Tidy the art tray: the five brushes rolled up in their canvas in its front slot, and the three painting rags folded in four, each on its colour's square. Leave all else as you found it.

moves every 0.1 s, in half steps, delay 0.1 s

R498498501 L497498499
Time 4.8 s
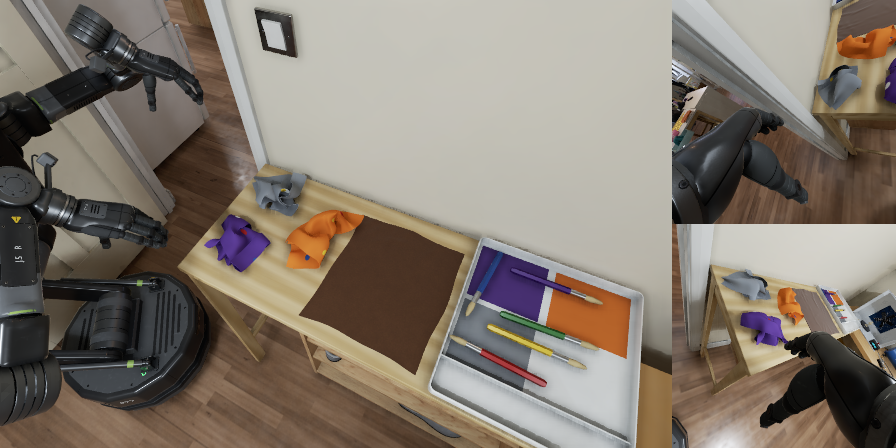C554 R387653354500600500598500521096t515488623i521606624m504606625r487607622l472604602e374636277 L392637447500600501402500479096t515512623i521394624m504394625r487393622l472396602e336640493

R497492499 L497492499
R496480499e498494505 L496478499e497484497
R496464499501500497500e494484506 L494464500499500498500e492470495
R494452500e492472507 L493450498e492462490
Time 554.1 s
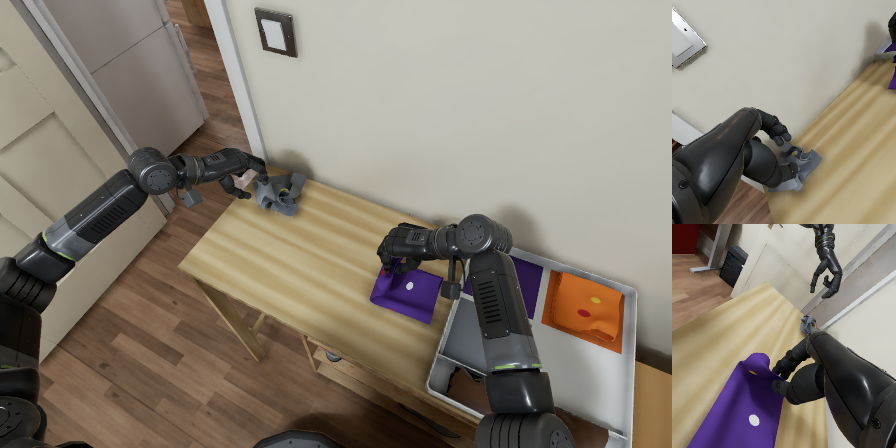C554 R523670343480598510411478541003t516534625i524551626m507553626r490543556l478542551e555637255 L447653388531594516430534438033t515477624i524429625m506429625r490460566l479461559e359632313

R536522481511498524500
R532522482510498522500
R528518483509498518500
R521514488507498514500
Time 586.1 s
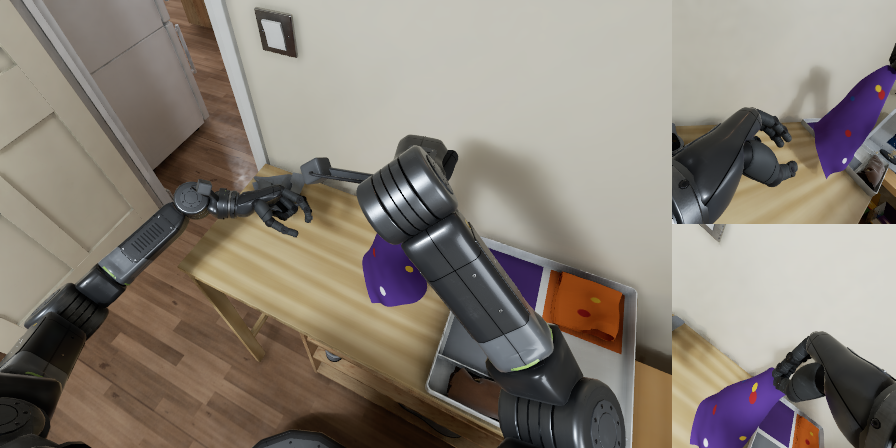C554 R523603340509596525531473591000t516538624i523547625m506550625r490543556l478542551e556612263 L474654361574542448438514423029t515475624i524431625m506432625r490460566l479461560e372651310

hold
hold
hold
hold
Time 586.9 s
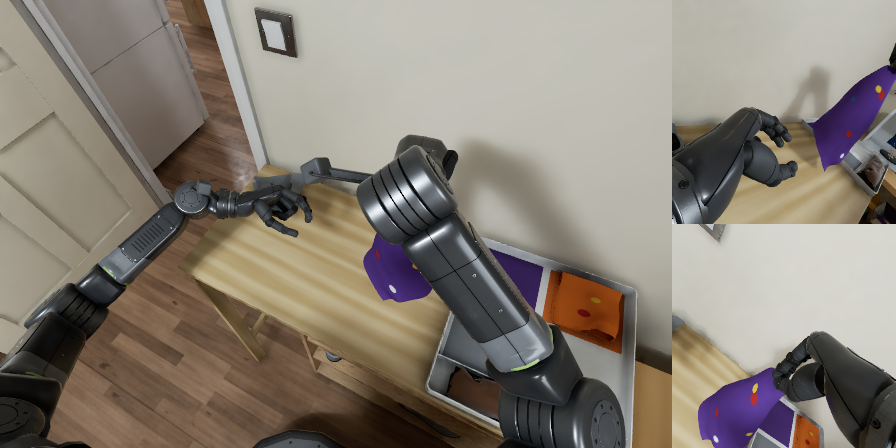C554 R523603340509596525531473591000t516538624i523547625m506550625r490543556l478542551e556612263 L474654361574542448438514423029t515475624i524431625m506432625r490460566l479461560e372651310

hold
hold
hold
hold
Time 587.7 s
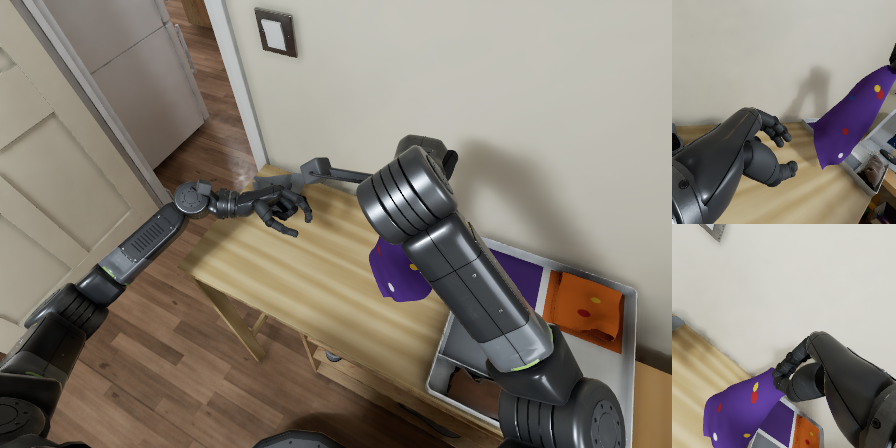C554 R523603340509596525531473591000t516538624i523547625m506550625r490543556l478542551e556612263 L474654361574542448438514423029t515475624i524431625m506432625r490460566l479461560e372651310

hold
hold
hold
hold
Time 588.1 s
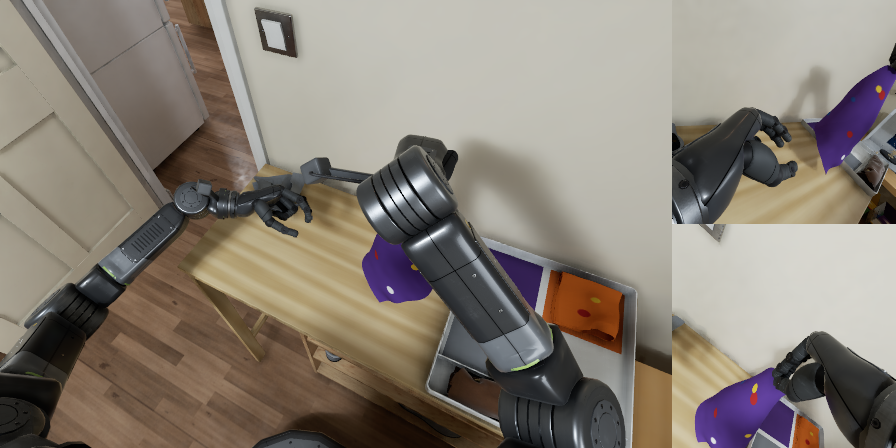C554 R523603340509596525531473591000t516538624i523547625m506550625r490543556l478542551e556612263 L474654361574542448438514423029t515475624i524431625m506432625r490460566l479461560e372651310

hold
hold
hold
hold
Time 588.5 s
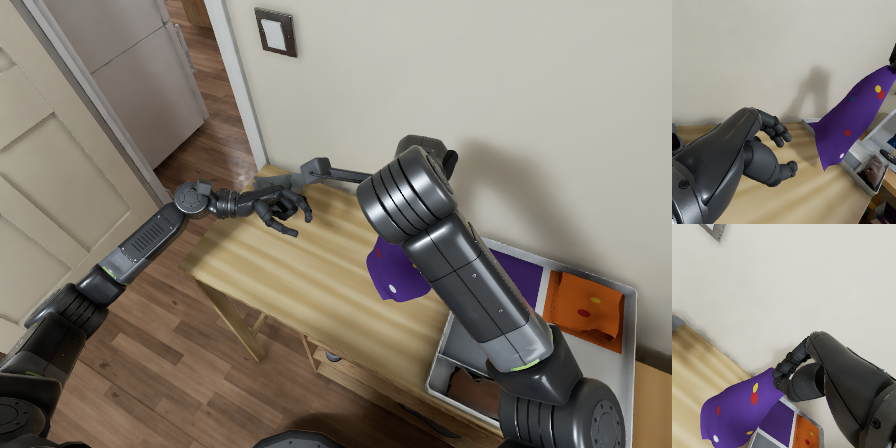C554 R523603340509596525531473591000t516538624i523547625m506550625r490543556l478542551e556612263 L474654361574542448438514423029t515475624i524431625m506432625r490460566l479461560e372651310

hold
hold
hold
hold
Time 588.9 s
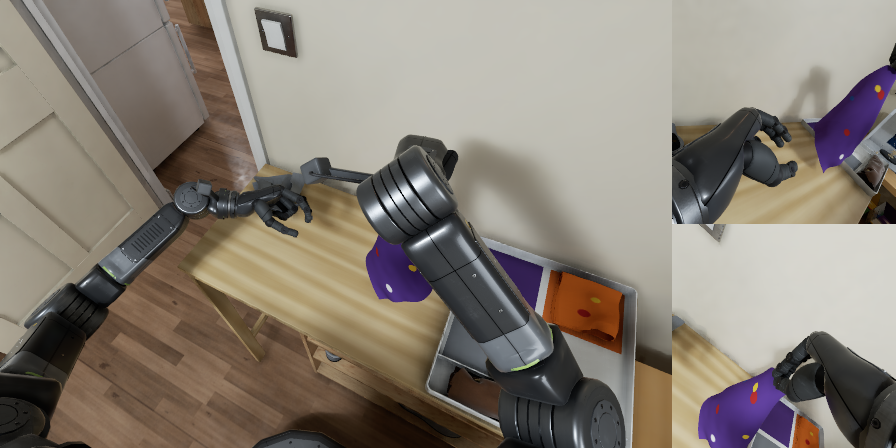C554 R523603340509596525531473591000t516538624i523547625m506550625r490543556l478542551e556612263 L474654361574542448438514423029t515475624i524431625m506432625r490460566l479461560e372651310

hold
hold
hold
hold
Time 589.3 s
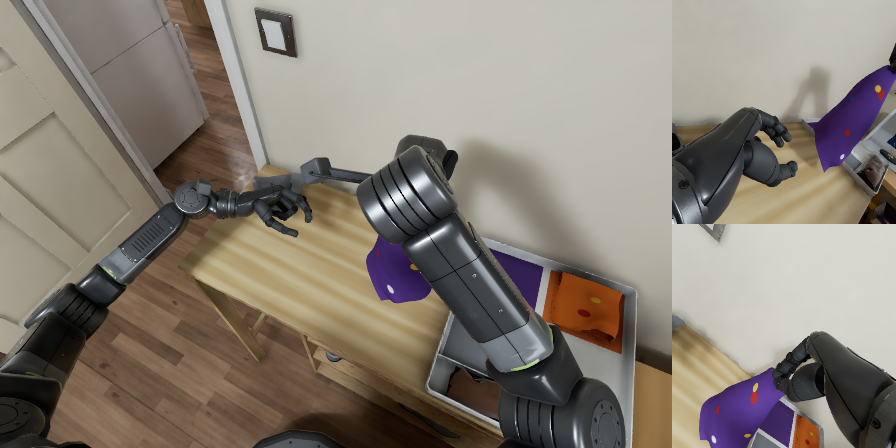C554 R523603340509596525531473591000t516538624i523547625m506550625r490543556l478542551e556612263 L474654361574542448438514423029t515475624i524431625m506432625r490460566l479461560e372651310

hold
hold
hold
hold
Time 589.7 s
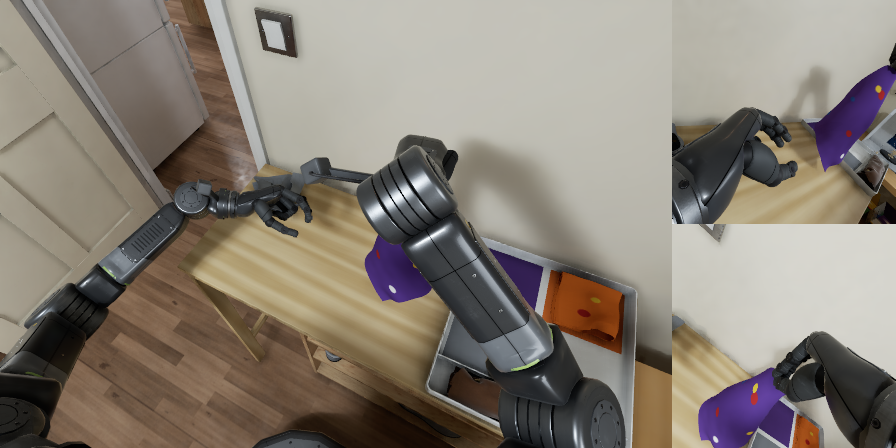C554 R523603340509596525531473591000t516538624i523547625m506550625r490543556l478542551e556612263 L474654361574542448438514423029t515475624i524431625m506432625r490460566l479461560e372651310

hold
hold
hold
hold
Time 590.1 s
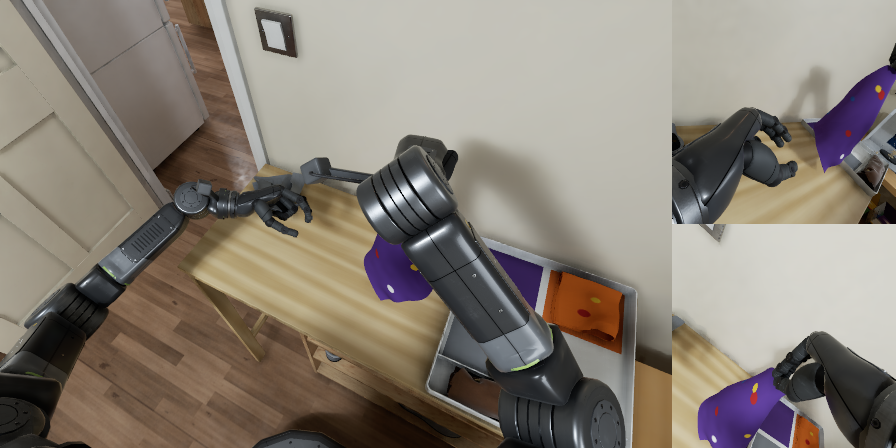C554 R523603340509596525531473591000t516538624i523547625m506550625r490543556l478542551e556612263 L474654361574542448438514423029t515475624i524431625m506432625r490460566l479461560e372651310

hold
hold
hold
hold
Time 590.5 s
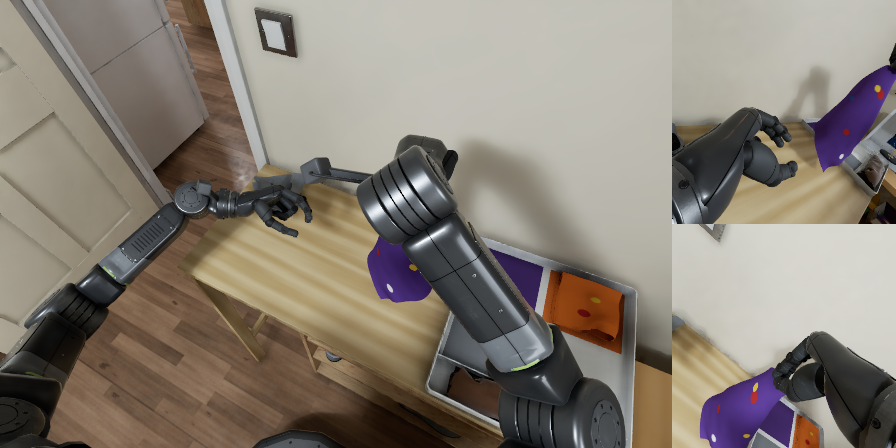C554 R523603340509596525531473591000t516538624i523547625m506550625r490543556l478542551e556612263 L474654361574542448438514423029t515475624i524431625m506432625r490460566l479461560e372651310

hold
hold
hold
hold
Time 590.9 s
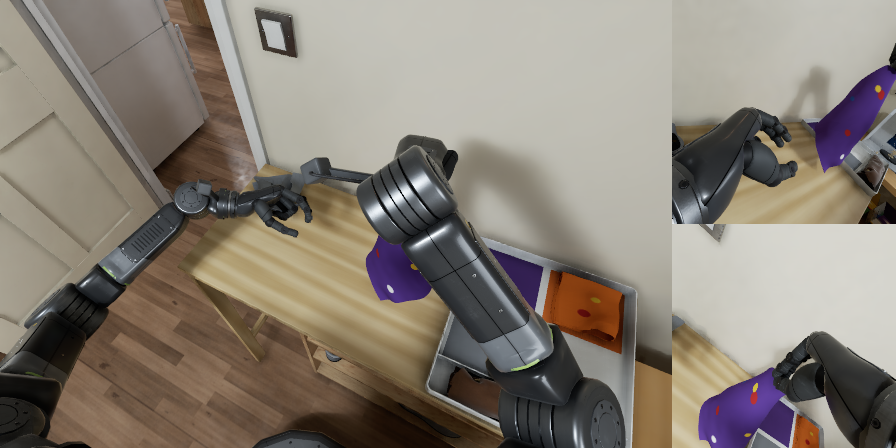C554 R523603340509596525531473591000t516538624i523547625m506550625r490543556l478542551e556612263 L474654361574542448438514423029t515475624i524431625m506432625r490460566l479461560e372651310

hold
hold
hold
hold
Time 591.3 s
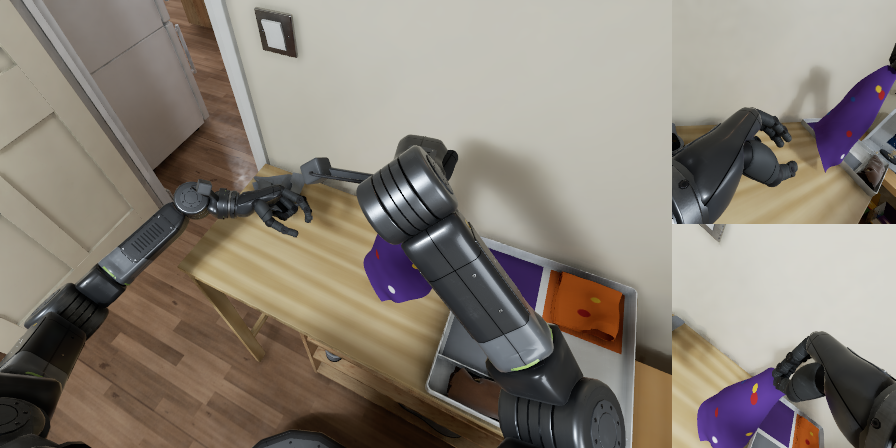C554 R523603340509596525531473591000t516538624i523547625m506550625r490543556l478542551e556612263 L474654361574542448438514423029t515475624i524431625m506432625r490460566l479461560e372651310

hold
hold
hold
hold
hold
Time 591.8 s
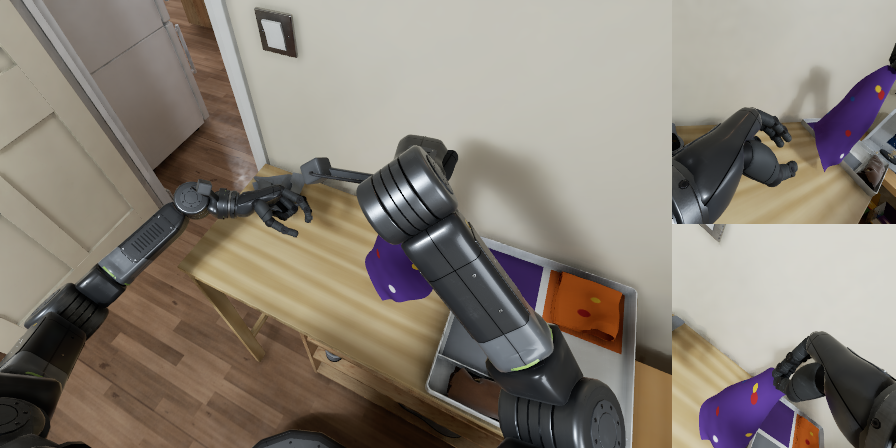C554 R523603340509596525531473591000t516538624i523547625m506550625r490543556l478542551e556612263 L474654361574542448438514423029t515475624i524431625m506432625r490460566l479461560e372651310

hold
hold
hold
hold
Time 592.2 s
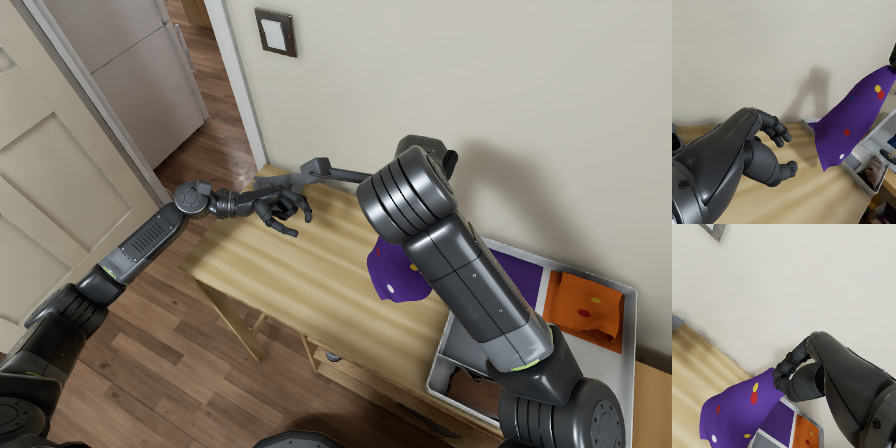C554 R523603340509596525531473591000t516538624i523547625m506550625r490543556l478542551e556612263 L474654361574542448438514423029t515475624i524431625m506432625r490460566l479461560e372651310

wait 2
R501496497501492502500
R501496497501486502500
R503496497500478500500
R502498495500472500500
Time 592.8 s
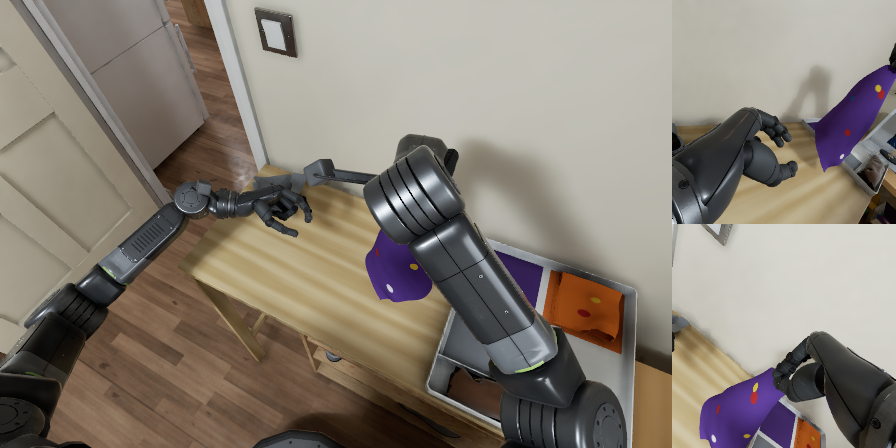C554 R523603340507596526526474593000t516538624i523547625m506550625r490543556l478542551e557613262 L474654361574542448438514423029t515475624i524431625m506432625r490460566l479461560e372651310

R503498497500470500500
R501498497500470500500
R501498497500470500500
R503498497501470502500
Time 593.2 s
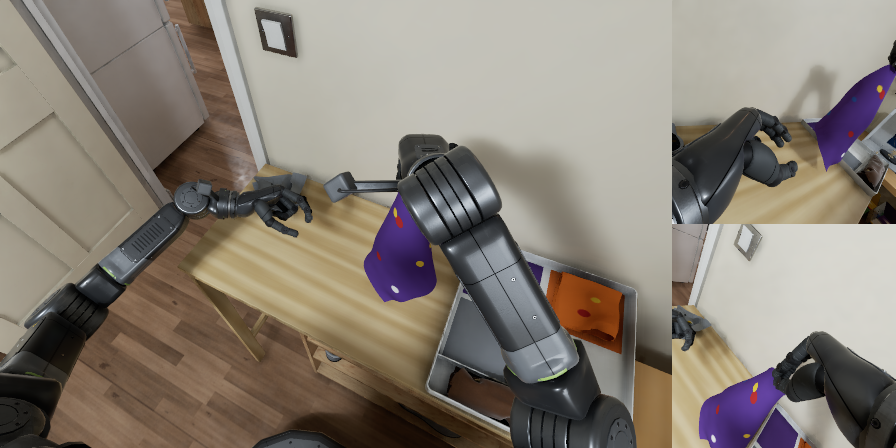C554 R523603340502597526505474596000t516539624i523547625m506550625r490543556l478542551e560615260 L474654361574542448438514423029t515475624i524431625m506432625r490460566l479461560e372651310

R503498497501470502500
R503498497500470500500
R503498497500472500500
R501496497501470502500
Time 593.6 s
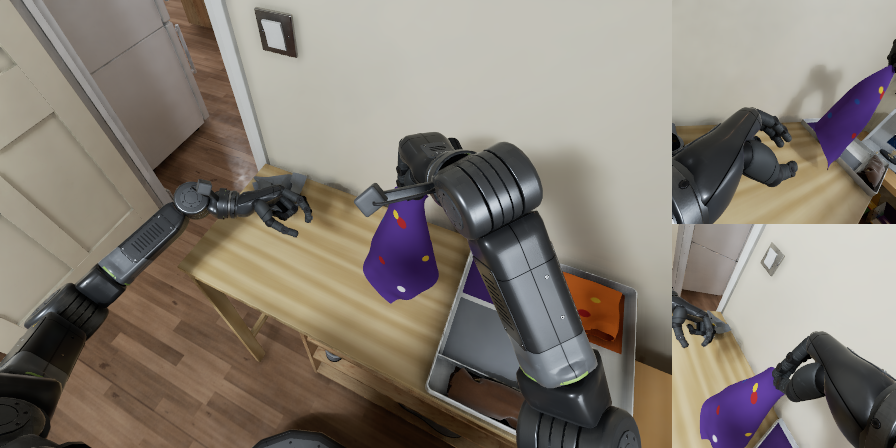C554 R523603340496597526484474595000t516539624i523547625m506550625r490543556l478542551e561617258 L474654361574542448438514423029t515475624i524431625m506432625r490460566l479461560e372651310

R503498497501470502500
R504498499502470499500
R503498497500472500500
R501498497500470500500
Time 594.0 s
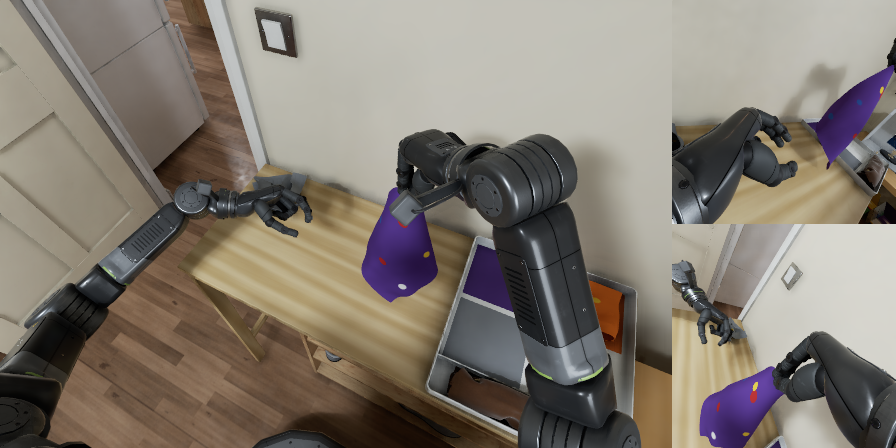C554 R523603340490596524463474589000t516539624i523547625m506550625r490543556l478542551e561617257 L474654361574542448438514423029t515475624i524431625m506432625r490460566l479461560e372651310

R501498497500470500500
R501496496500470500500
R501496496500470500500
R501498497500472500500
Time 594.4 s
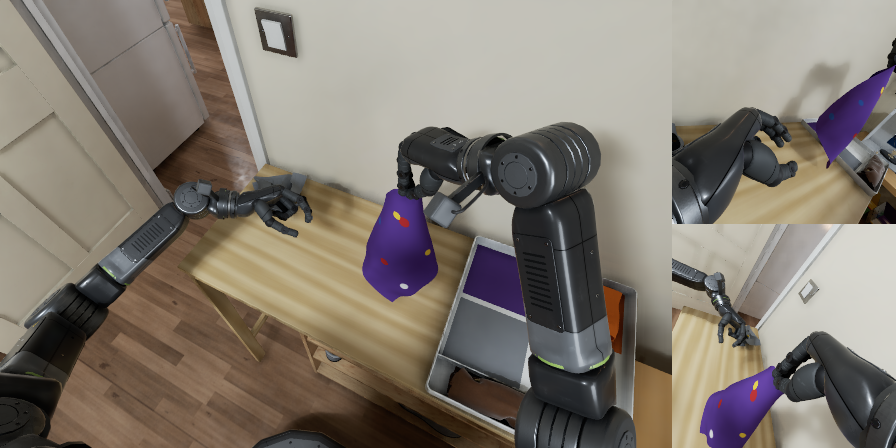C554 R523603340485597521444474579000t516539624i523547625m506550625r490543556l478542551e560616259 L474654361574542448438514423029t515475624i524431625m506432625r490460566l479461560e372651310

R502500499500472500500
R502498499500470500500
R501498497500470500500
R501498497500470500500
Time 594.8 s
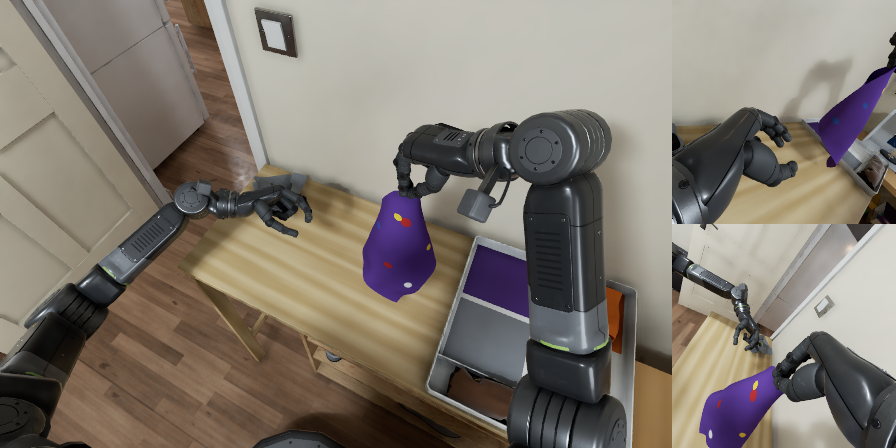C554 R523603340481597517428474564000t516539624i523547625m506550625r490543556l478542551e558614262 L474654361574542448438514423029t515475624i524431625m506432625r490460566l479461560e372651310

R501498497500470500500
R501496497500472500500e491466512
R501498497500472500500
R503498497500470500500e489458510
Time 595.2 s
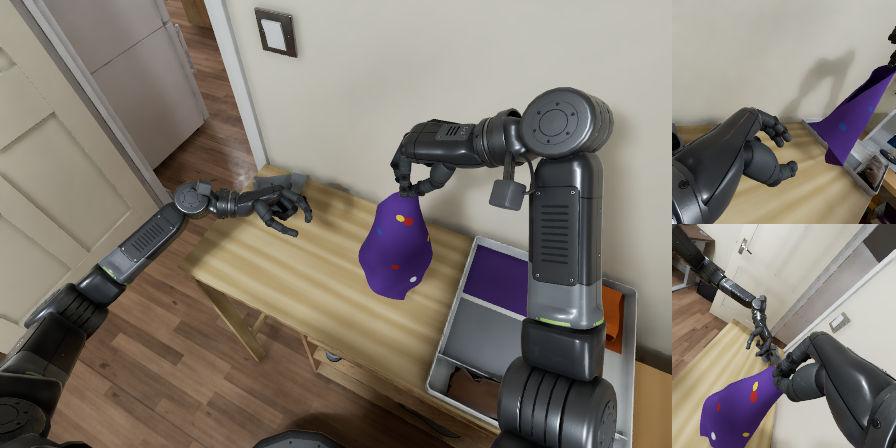C554 R523603340477597512416474547000t516539624i523547625m506549625r490543556l478542551e555609265 L474654362574542448438514423029t515475624i524431625m506432625r490460566l479461560e372651310

R501498497500472500500
R502496499500476500500e483458511
R499498498500482500500
R503498497500488500500e491472505
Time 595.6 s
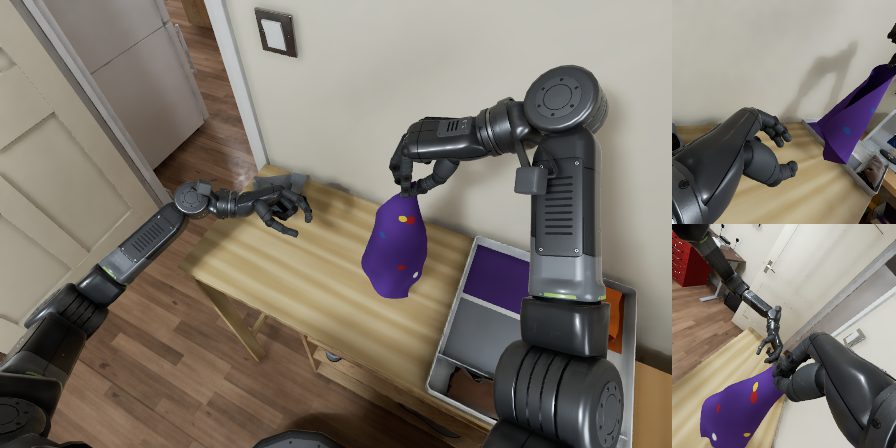C554 R523603340475597507408474528000t516539624i523547625m506549625r490543556l478542551e552600267 L474654361574542448438514423029t515475624i524431625m506432625r490460566l479461560e372651310

R502498495500494500500
hold
hold
hold
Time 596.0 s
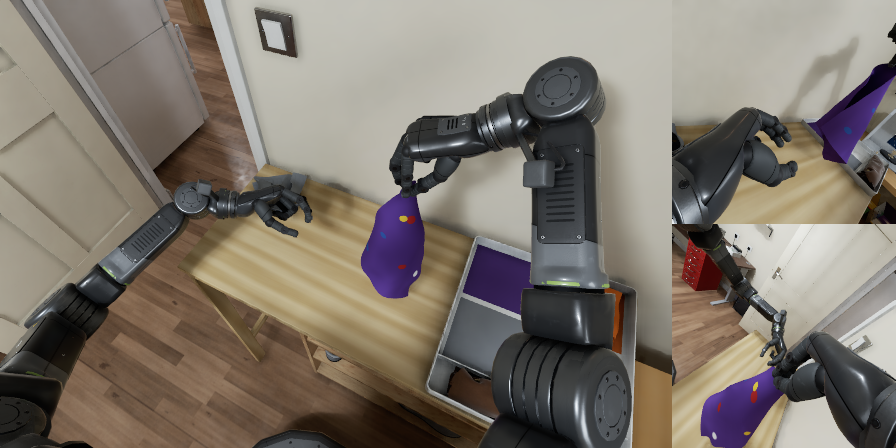C554 R523603340475597506406474523000t516539624i523547625m506549625r490543556l478542551e551597267 L474654361574542448438514423029t515475624i524431625m506432625r490460566l479461560e372651310

hold
hold
hold
hold
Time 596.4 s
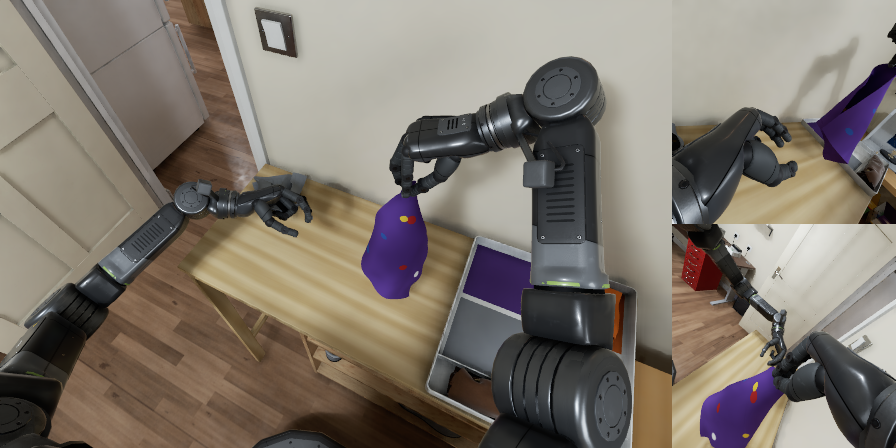C554 R523603340475597506406474523000t516539624i523547625m506549625r490543556l478542551e551597267 L474654361574542448438514423029t515475624i524431625m506432625r490460566l479461560e372651310

hold
hold
hold
hold
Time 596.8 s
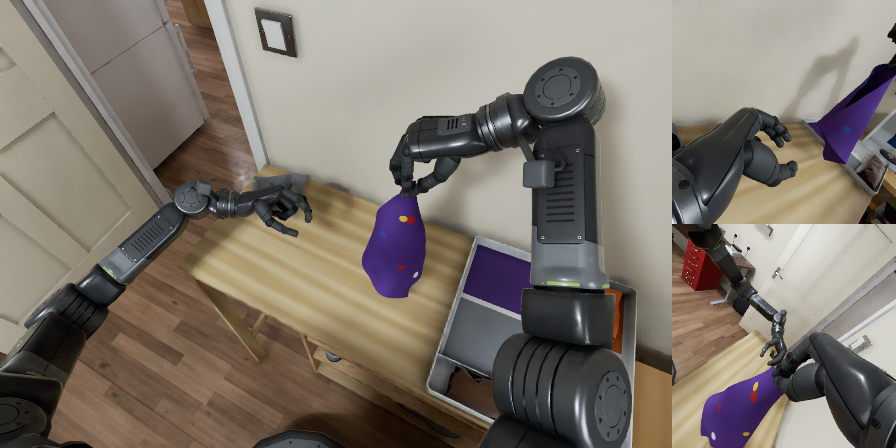C554 R523603340475597506406474523000t516539624i523547625m506549625r490543556l478542551e551597267 L474654361574542448438514423029t515475624i524431625m506432625r490460566l479461560e372651310

hold
hold
hold
hold
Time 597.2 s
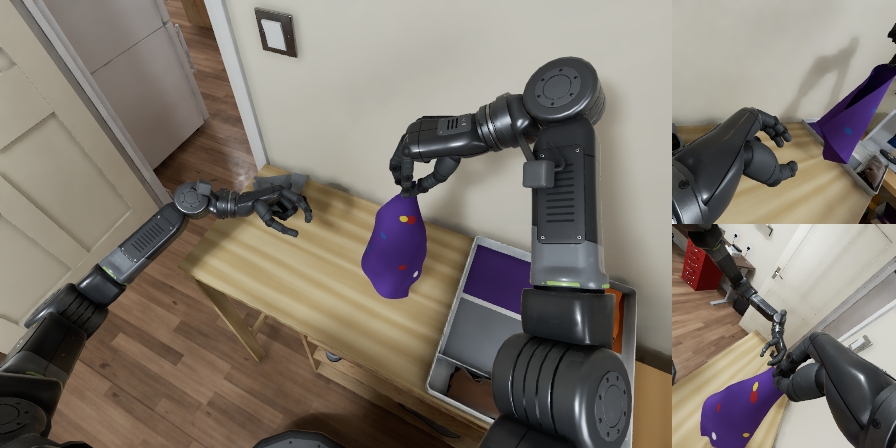C554 R523603340475597506406474523000t516539624i523547625m506549625r490543556l478542551e551597267 L474654361574542448438514423029t515475624i524431625m506432625r490460566l479461560e372651310

hold
hold
hold
hold
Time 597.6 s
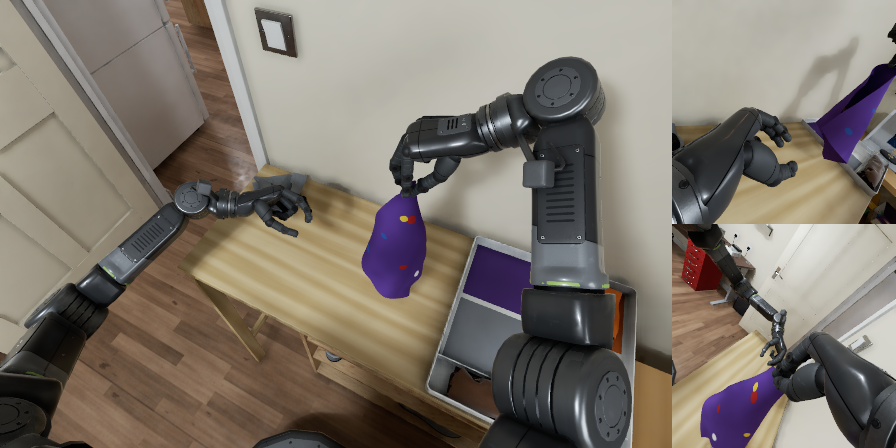C554 R523603340475597506406474523000t516539624i523547625m506549625r490543556l478542551e551597267 L474654361574542448438514423029t515475624i524431625m506432625r490460566l479461560e372651310

hold
hold
hold
hold
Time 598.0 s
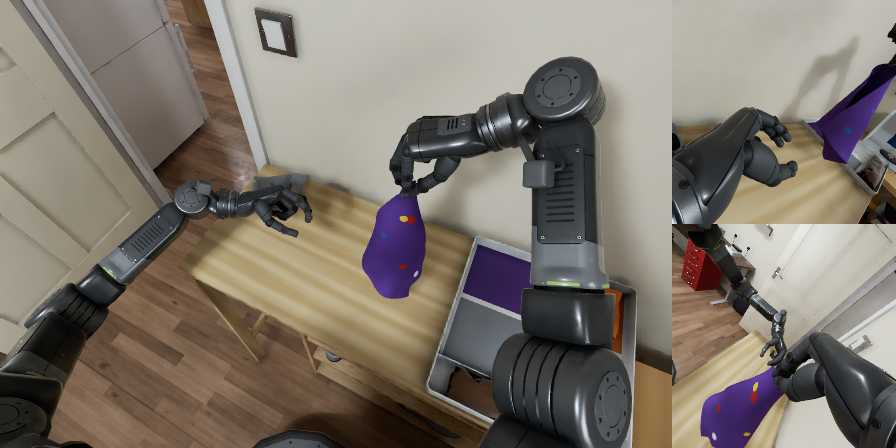C554 R523603340475597506406474523000t516539624i523547625m506549625r490543556l478542551e551597267 L474654361574542448438514423029t515475624i524431625m506432625r490460566l479461560e372651310

hold
hold
hold
hold
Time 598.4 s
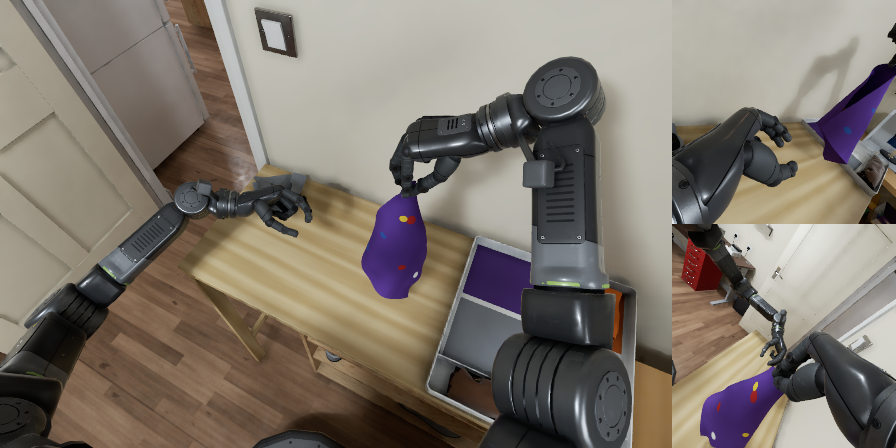C554 R523603340475597506406474523000t516539624i523547625m506549625r490543556l478542551e551597267 L474654361574542448438514423029t515475624i524431625m506432625r490460566l479461560e372651310

hold
R499498492500492500500
R499498485501486497500
R495498481501480497500
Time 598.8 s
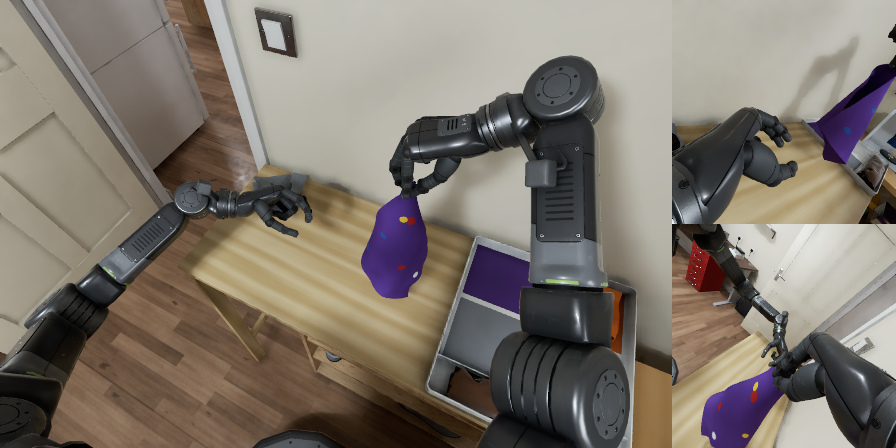C554 R523603339475597505405474520000t516539624i523547625m506549625r490543556l478542551e551597268 L474654361574542448438514423029t515475624i524431625m506432625r490460566l479461560e372651310

R494498477501476496500e491478503
R495496474501474496500e491474503
R496494472501474496500e489478506
R494498472501472496500e488478507
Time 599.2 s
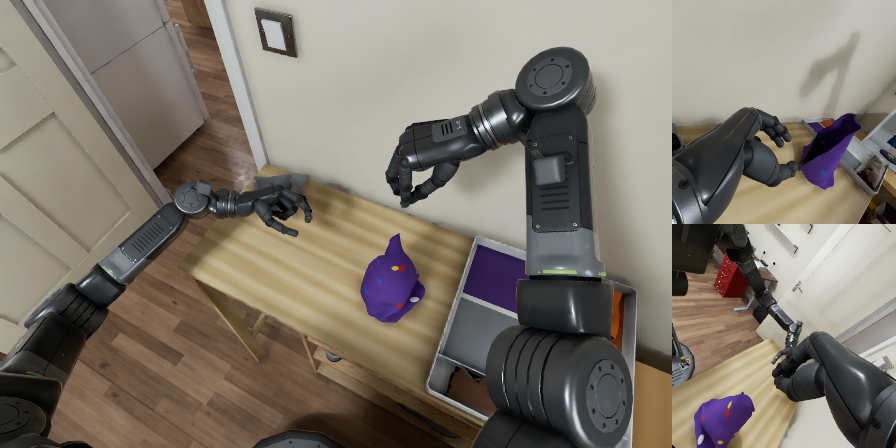C554 R522603335477597501403477502000t515540624i523548625m506547624r490543556l478542551e549593268 L474654361574542448438514423029t515475624i524431625m506432625r490460566l479461560e372651310

R495496474501472496500e485478505
R495498474501472496500i499498499m500498499e485480505 Le502500499
R492500473501472496500e491476499
R492498473501472496500e495466493
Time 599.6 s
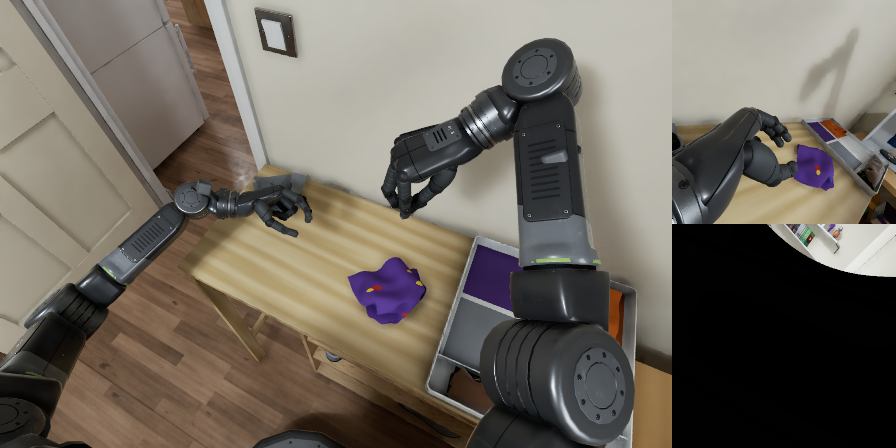C554 R521603330481598497404481482000t515540624i523548625m506547624r490543556l478542551e547589269 L474654361574542448438514423029t515475624i524431625m506432625r490460566l479461560e372651310

R494498472501474497500e497458491 Le497498503
R492500473501474497500e492452490
R495500474501474496500e483448493
R493492475501476496500e476440494
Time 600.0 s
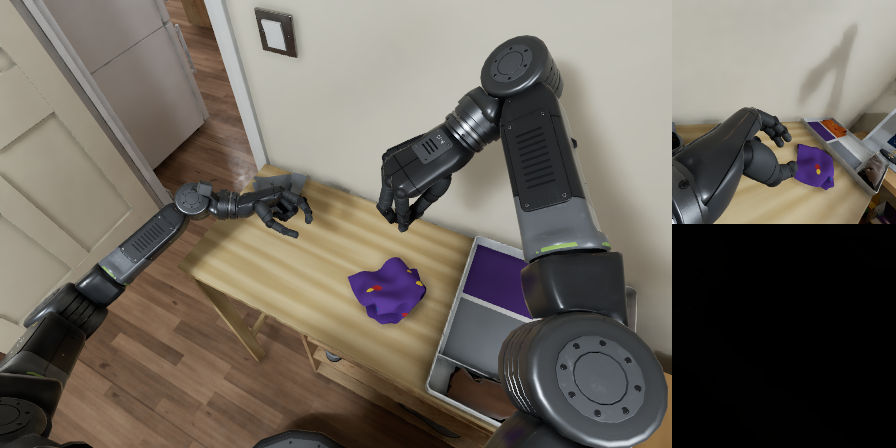C554 R519603325484599495409484463000t515540624i523547625m506547624r490543556l478542551e546581267 L474654361574542448438514423029t515475624i524431625m506432625r490460566l479461560e372651310

R494498477499480498500e478454493
R497500480499484498500e488476496
R498502484501488497500e497490497
hold
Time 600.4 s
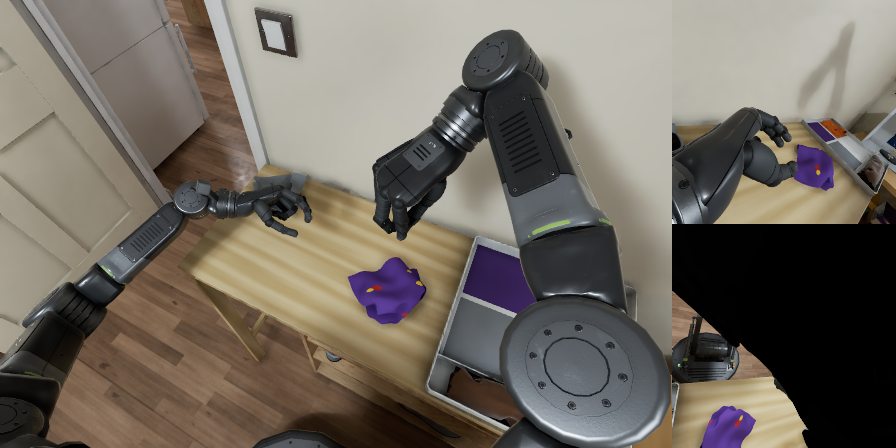C554 R518603321488599493415486450000t515540624i523547625m506547624r490543556l478542551e543571265 L474654361574542448438514423029t515475624i524431625m506432625r490460566l479461560e372650310

R500500494
hold
hold
hold
hold
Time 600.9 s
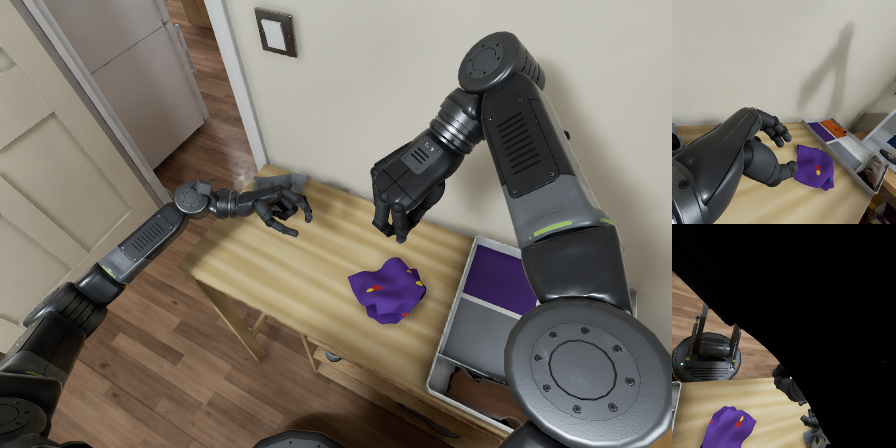C554 R518603320488599493415486449000t515540624i523547625m506547624r490543556l478542551e543570265 L474654361574542448438514423029t515475624i524431625m506432625r490460566l479461560e372650310

R509502497499508503500i500501500 L506498494503502503500t500498500i500502500m500502500
R515506495499516503500t501503499i501505501m500503500r500499502l500499501e530514489 L510498492506504506500t500496499m500502499r500500499l500500499
R520512491499526503500t500494500i501512501m501512501r500498506l501499503e552518473 L516498490510504509500t500498500i500502500m500501500
R521516488499532504500t500488501i502518502m500517502l501497506e561518463 L517500488510504511500
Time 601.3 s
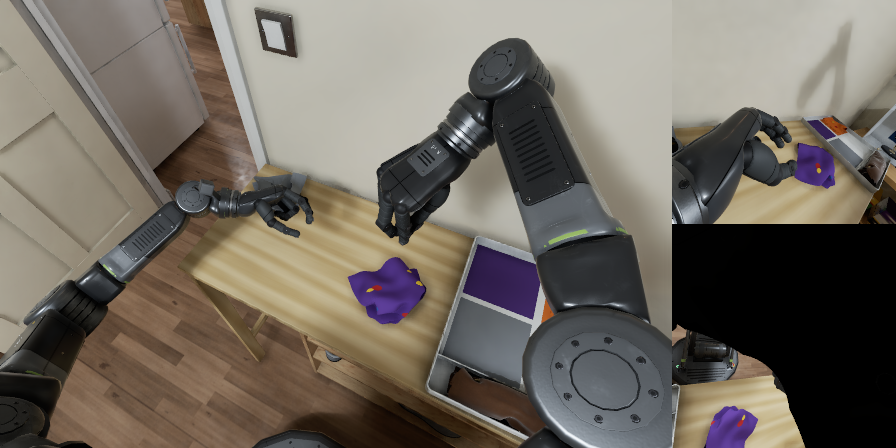C554 R519604320486599493412485456000t515540624i523549625m506549624r490542557l478541552e546571263 L475655361572546448436514424025t515473624i524432625m506433625r490460566l479461560e372650311

R524518489501534504500t500487501i501515500m500516501l501498507e560520459 L517500488512506510500
R522518490501536504500i500510499r500500502e557520458 L516502490513506512500
R520516491500536506500r500500502e555526457 L516500490513506512500
R522516490500534506500r500500502e551530458 L517500489513506512500
